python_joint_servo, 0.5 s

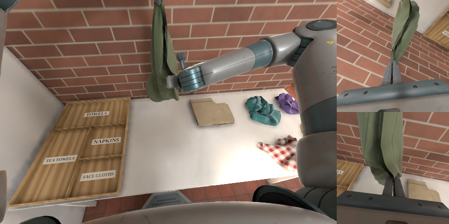R joints 101 33 -108 130 37 -83 104, 648 -107 1174, 78 5 -63, 6 -100 0, 5. L joints 119 8 -83 79 73 -91 -75, 738 -45 1486, 70 0 -71, -40 82 -40, 3. Torso joints 850. Base. Head -7 51. Camera 134 -10 1569, 63 -7 -78, -11 -99 0
right.servo_j([1.759, 0.571, -1.883, 2.271, 0.651, -1.446, 1.810])
right.gripper.move(0.005)
left.servo_j([2.071, 0.132, -1.456, 1.378, 1.279, -1.586, -1.309])
left.gripper.move(0.003)
torso.move(0.850)
base.move(0.000, 0.000, 0.000)
head.move(-0.114, 0.884)

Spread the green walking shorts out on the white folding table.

right.servo_j([1.672, 0.353, -1.867, 2.081, 0.662, -1.649, 1.985])
right.gripper.move(0.006)
left.servo_j([2.073, 0.132, -1.455, 1.380, 1.278, -1.587, -1.307])
